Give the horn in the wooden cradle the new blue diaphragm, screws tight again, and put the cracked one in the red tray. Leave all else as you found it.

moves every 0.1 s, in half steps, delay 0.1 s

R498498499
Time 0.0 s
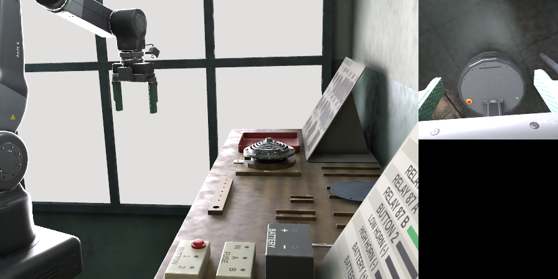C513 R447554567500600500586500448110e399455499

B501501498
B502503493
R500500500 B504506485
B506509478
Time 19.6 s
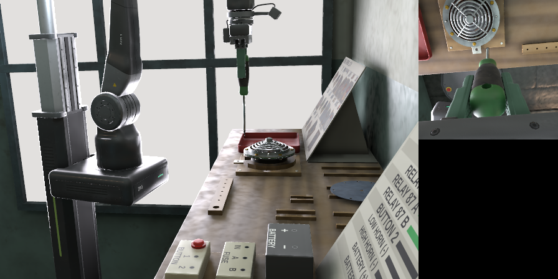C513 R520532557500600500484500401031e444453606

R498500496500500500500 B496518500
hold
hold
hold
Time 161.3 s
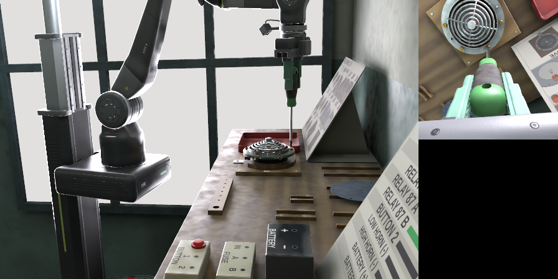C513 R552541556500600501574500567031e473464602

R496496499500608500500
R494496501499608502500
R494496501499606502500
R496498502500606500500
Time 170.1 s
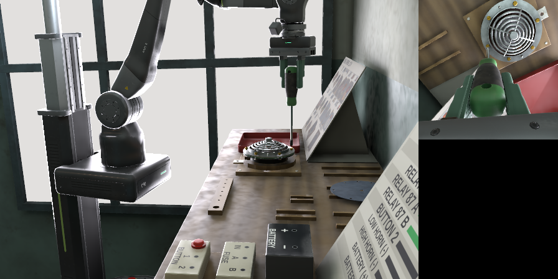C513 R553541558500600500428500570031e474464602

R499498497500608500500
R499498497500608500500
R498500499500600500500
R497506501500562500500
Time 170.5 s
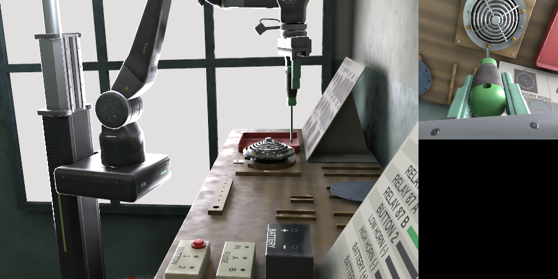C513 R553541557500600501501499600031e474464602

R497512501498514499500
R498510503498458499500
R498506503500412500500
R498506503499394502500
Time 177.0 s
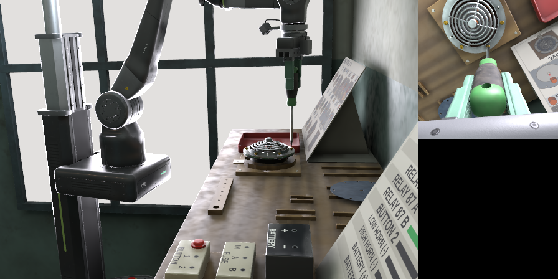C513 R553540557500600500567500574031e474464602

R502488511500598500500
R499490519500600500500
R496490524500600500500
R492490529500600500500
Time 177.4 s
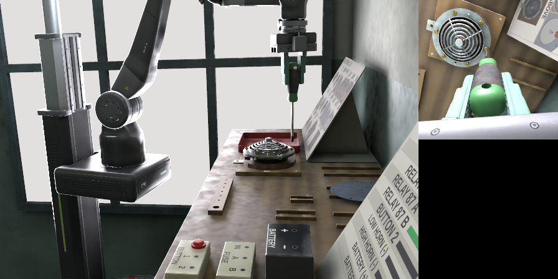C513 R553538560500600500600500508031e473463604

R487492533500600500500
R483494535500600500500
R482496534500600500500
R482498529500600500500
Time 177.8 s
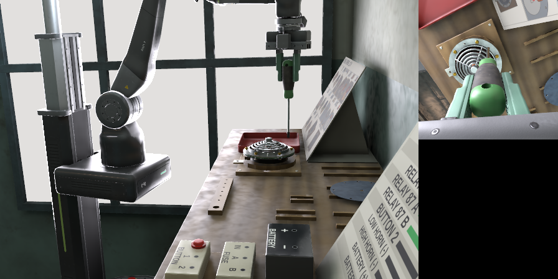C513 R550537568500600500577500436031e468461607

R484502523500600500500
R486502517500602500500
R490504510501602498500
R495506504501594498500
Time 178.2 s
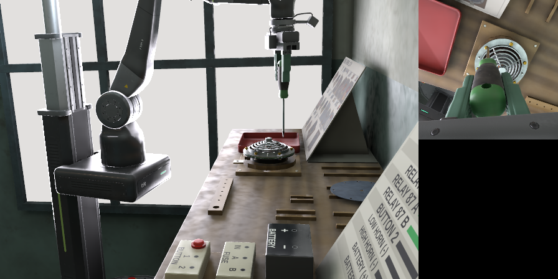C513 R548538571500600500510500400031e465459609

R497502501502558501500
hold
R497498501500502500500
hold
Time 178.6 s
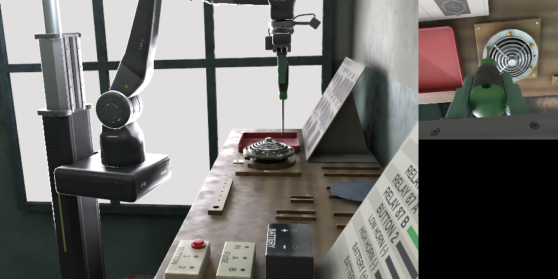C513 R548538571500600500484500401031e466460609

R497500501
R494508501498502499500
R491514503
R492512504500502500500
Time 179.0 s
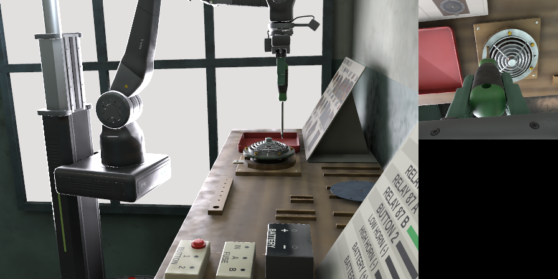C513 R547540572500600499483499401031e465459609

R496510502
R498510499
R497508501
hold
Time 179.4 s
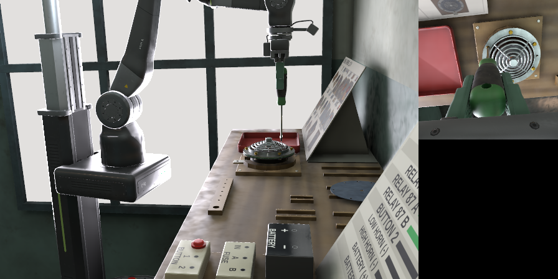C513 R547543572500600500482500402031e466459609

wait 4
R497500501
R496500502
R494500501
R492500502
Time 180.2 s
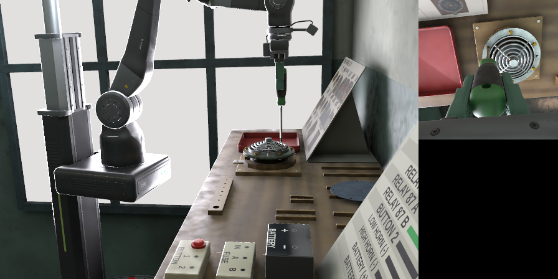C513 R547543572501600499482499402031e465459609

R492500502
R492500502
R497500501502494501500
R498500499502490501500
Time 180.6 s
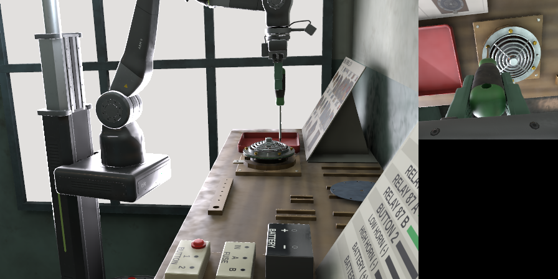C513 R546543572501600500484500401031e464459609

R500500500499492502500
R500500500
R502498501
R503496499500502500500
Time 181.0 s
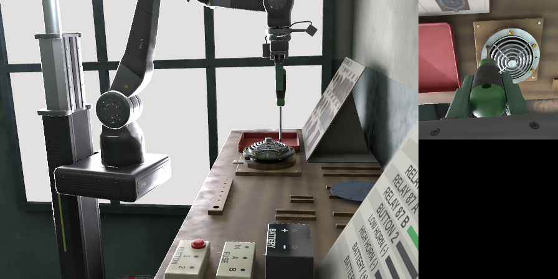C513 R546543572500600499488499401031e465459609

R500498500501512498500
R496498502501520498500
R493498503499516497500
R493498503
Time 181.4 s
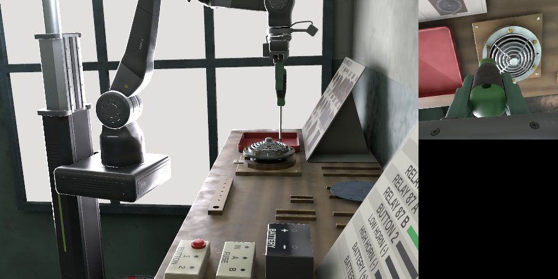C513 R546543572500600500477500403031e465459609

R493498503
R494498501
R497500501502494501500
R500500500501488503500
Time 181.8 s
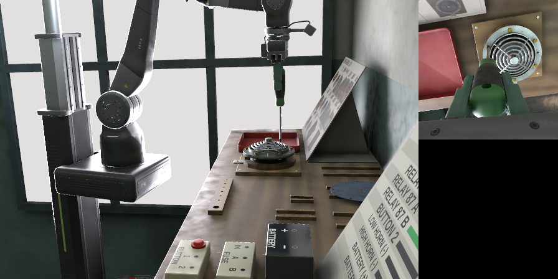C513 R546543572501600500479500402031e464459609

R500500500
hold
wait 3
R498502499
R500504500500492500500
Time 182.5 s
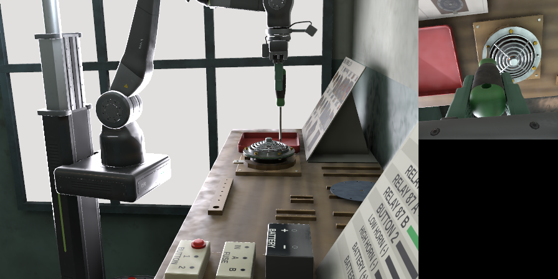C513 R546543572500600500482500402031e465459609

R500504500500452500500
R501504498500410500500
R501504498500392500500
R500504500500390500500
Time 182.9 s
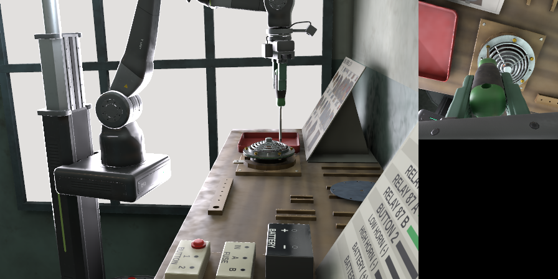C513 R546543571500600500537500407031e466460609

R499504502499388497500
R499504502501388498500
R502504501500388500500
R502504504500388500500
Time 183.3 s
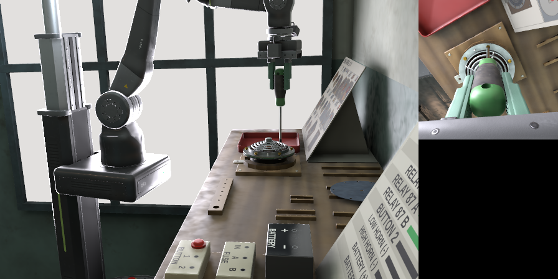C513 R547543571500600499594500467031e466460609

R501502503502390501500
R499502504503390499500
R498502503503388499500
R498502503502396501500
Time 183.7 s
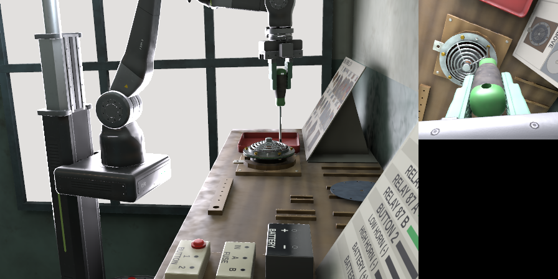C513 R547543571501600499588500548031e466459609

R498494503502436501500
R498488503502484501500
R496486502502542501500
R497488501502588501500
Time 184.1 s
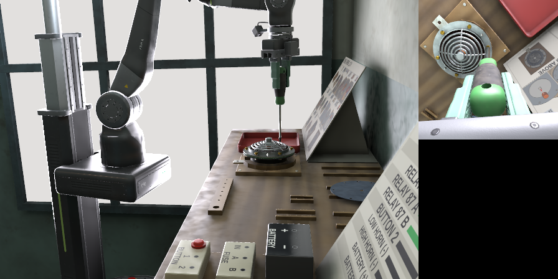C513 R547542572500600500580500560031e466459609

R498492499500606500500
R497496501500610500500
R496498502500610500500
R497498501500610500500
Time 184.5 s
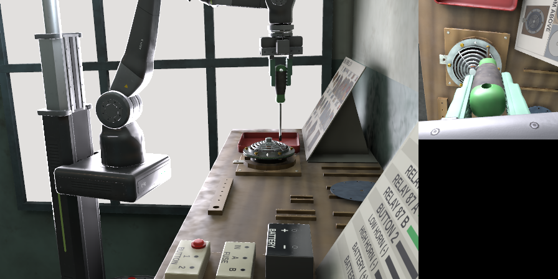C513 R547541572500600500598500481031e465459609

R497496501500610500500
R497496501500610500500
R497496501500610500500
R497494501500610500500
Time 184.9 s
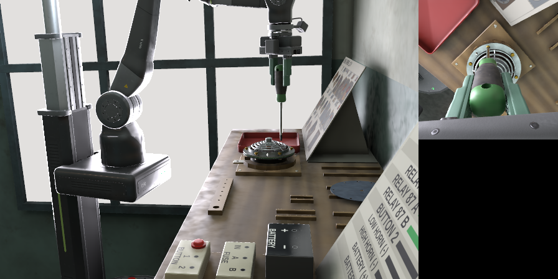C513 R547540572500600500550500414031e465459609

R497494501500610500500
R496496502500610500500
R496496502500610500500
R497496501500610500500
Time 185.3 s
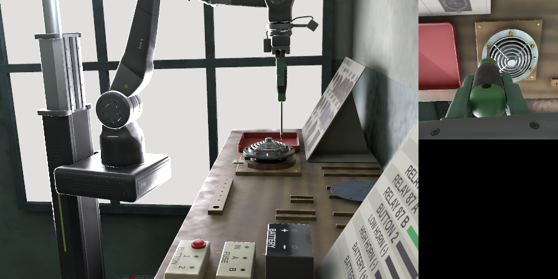C513 R547540572500600500469500405031e465459609

R499496502500610500500
R499498502500610500500
R497498501500610500500
R497496501500610500500
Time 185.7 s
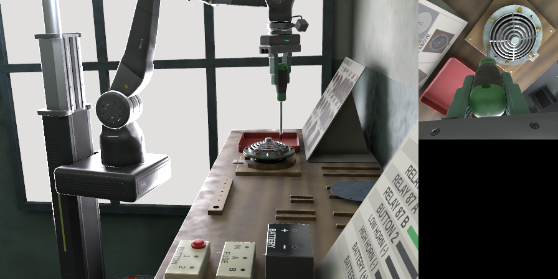C513 R547540572500600500408500461031e465459609

R497496501500610500500
R499496502500610500500
R497496501498610499500
R497496501498610499500
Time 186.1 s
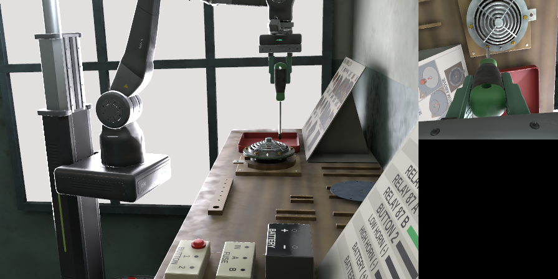C513 R547539571499600500410500543031e465459609

R496496499501610498500
R494496498501610498500
R493496500500610500500
R493496503500602500500
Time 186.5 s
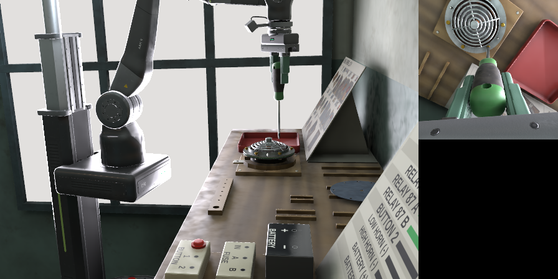C513 R546539571500600500472500596031e464459609

R496498502500564500500
hold
hold
R497498501500500500500
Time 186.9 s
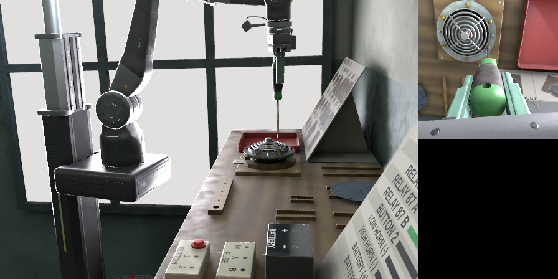C513 R546539571500600501501499600031e464459609

hold
R497500501
R503510502
R508520503
R506520502
R502514501498494499500
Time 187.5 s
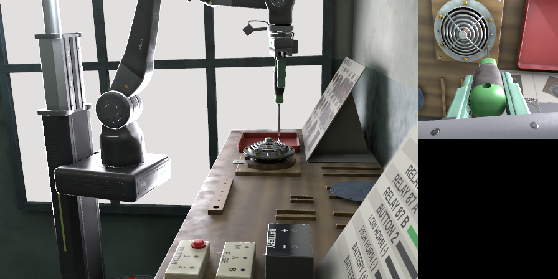C513 R547542572500600501501499600031e466460609

R499508502498456499500
R499506502500414500500
R498506503500394500500
R496506502500390500500
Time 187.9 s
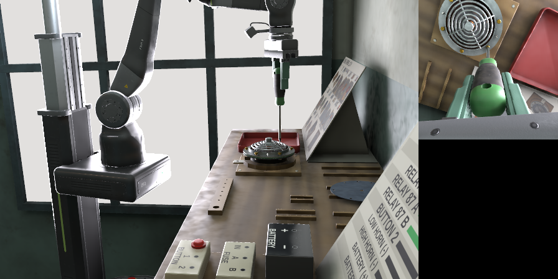C513 R547543572500600500449500586031e466460609

R496506502500392500500
R496506502500392500500
R496506502500390500500
R494506501500390500500
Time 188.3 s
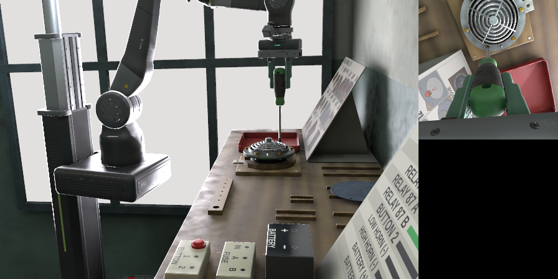C513 R547543572500600499402500520031e465459609

R494506501500392500500
R494508501500392500500
R497508501502392501500
R497506501501392503500
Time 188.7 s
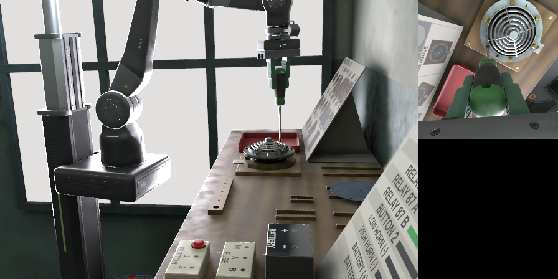C513 R546543572501600499419500442031e465459609

R496506499501390503500
R496506499502390501500
R495506497502392501500
R497506498501392503500
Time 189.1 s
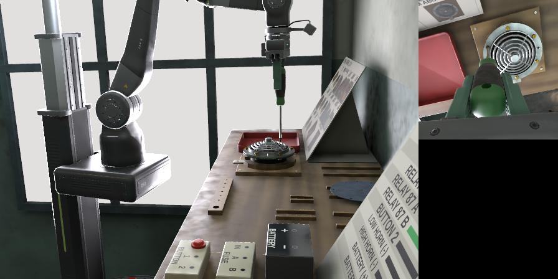C513 R546543572501600500488500401031e464459609

R497506498499390502500
R498508499499390502500
R498508499499392502500
R498508499501392503500
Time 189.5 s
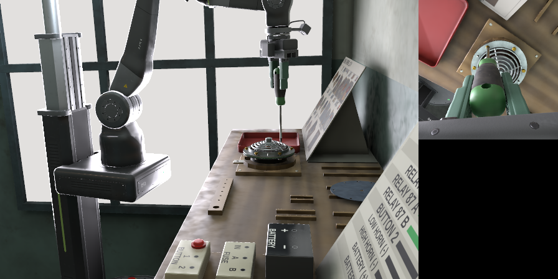C513 R546542571502600500565499424031e465459609

R499508497499392502500
R498508499499390502500
R500506500499390502500
R500506500499392502500
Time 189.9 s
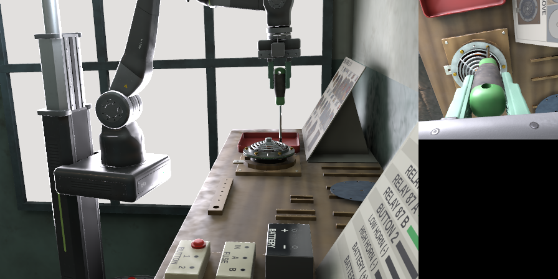C513 R547542571501600501600499497031e465459609

R502506501499392502500
R502508501499392502500
R499508502499390502500
R499506502498398499500
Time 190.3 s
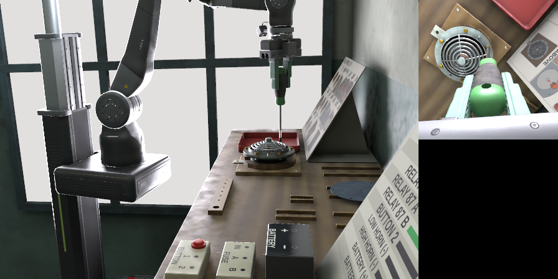C513 R547542571500600501570499572031e466460609

R499498502498438499500
R500492500499486502500
R498488499500542500500
R496492499500586500500
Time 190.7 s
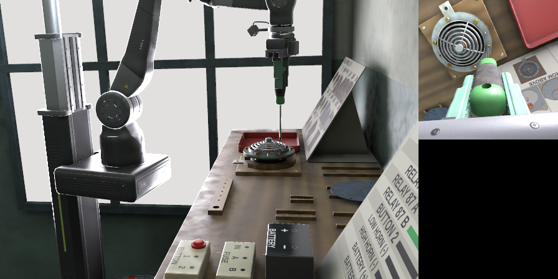C513 R547541571500600500561500580031e466460609

R494496498500604500500
R496498499500606500500
R494498501500606500500
R493496500500608500500
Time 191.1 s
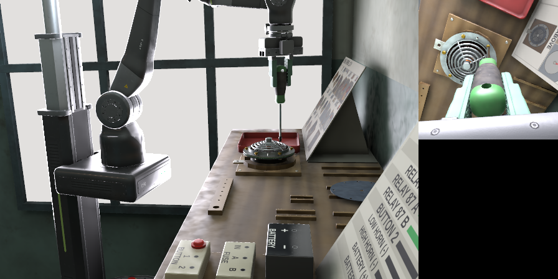C513 R547541571500600500599500511031e465459609

R493496500500608500500
R494498501500606500500
R496498502500606500500
R496498502500608500500
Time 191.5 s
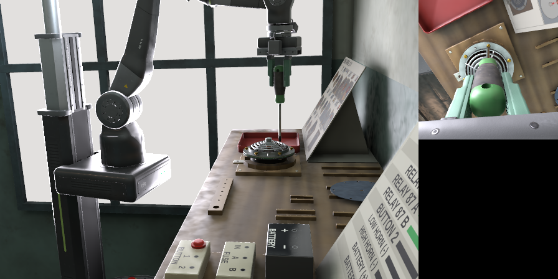C513 R546541571500600500576500435031e465459609

R495498504500608500500
R495498504500608500500
R497498505500608500500
R497498505500608500500
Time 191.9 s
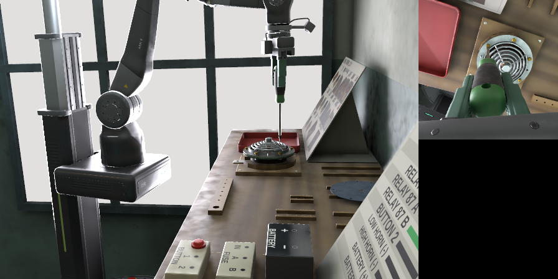C513 R546541572500600500503500400031e464459609

R498498503500608500500
R498498503500606500500
R499498504500606500500
R501498503501608498500
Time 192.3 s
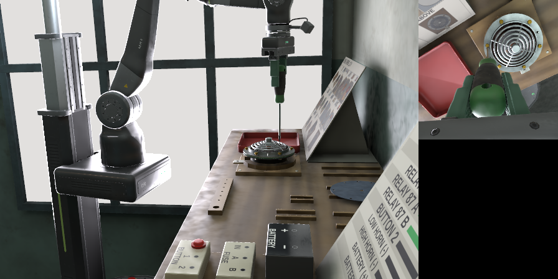C513 R546541572500600500428499430031e464459609

R501498503501608498500
R500498500500608500500
R500498500500608500500
R502498501500608500500
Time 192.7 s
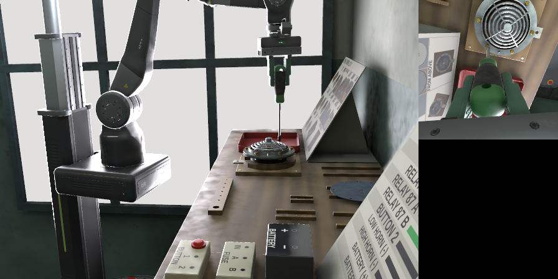C513 R547541572500600500400500506031e465459609

R502498501500606500500
R502500501498606499500
R500500500498608499500
R499498497500608500500
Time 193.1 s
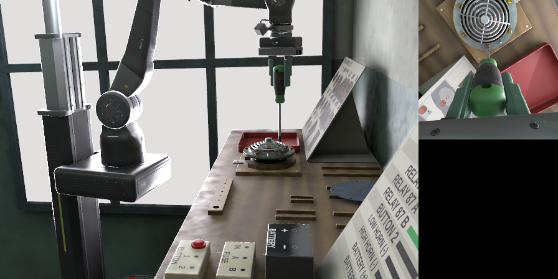C513 R547541572500600500437500578031e465459609

R499498497500608500500
R499500497500600500500
R498506499500562500500
R498512499500514500500
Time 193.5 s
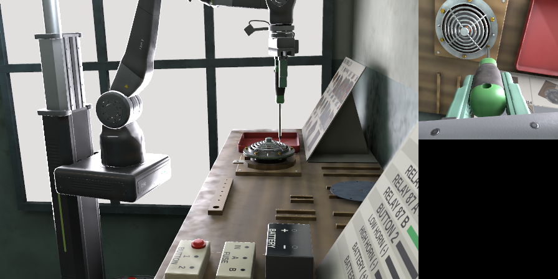C513 R547542572500600500500500600031e466460609

R497510501498456499500
R496506502498412499500
R498506503500394500500
R498506503500392500500
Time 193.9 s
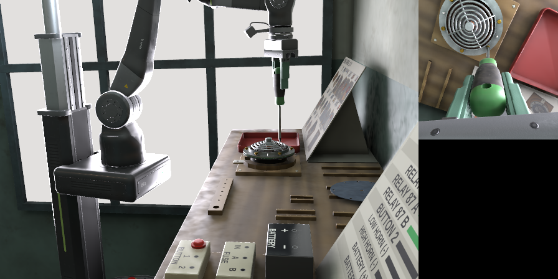C513 R547542572500600500449500586031e466460609

R496506502500392500500
R495506504500390500500
R496506502500390500500
R494506501500398500500
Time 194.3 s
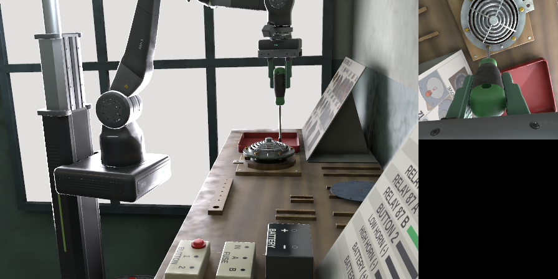C513 R547542572500600499402500521031e465459609

R496506502502436501500
R497506501502476501500
hold
hold
